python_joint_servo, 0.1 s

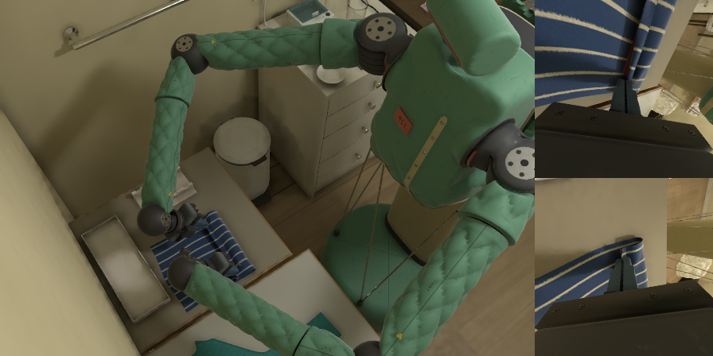R joints 75 44 -93 95 -73 101 -39, 678 -235 825, -62 0 -79, -79 -1 62, 2. L joints 71 19 -88 85 107 -99 -22, 680 -61 826, -62 -1 -79, -79 -1 62, 1. Torso joints 676. Base. Camera 908 455 2224, -29 -44 -85, -84 55 0
right.servo_j([1.308, 0.770, -1.629, 1.650, -1.275, 1.764, -0.684])
right.gripper.move(0.002)
left.servo_j([1.245, 0.330, -1.536, 1.478, 1.874, -1.727, -0.382])
left.gripper.move(0.001)
torso.move(0.676)
base.move(0.000, 0.000, 0.000)

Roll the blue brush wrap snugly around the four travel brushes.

right.servo_j([1.308, 0.768, -1.629, 1.643, -1.283, 1.761, -0.688])
right.gripper.move(0.016)
left.servo_j([1.243, 0.323, -1.538, 1.463, 1.870, -1.732, -0.398])
left.gripper.move(0.016)
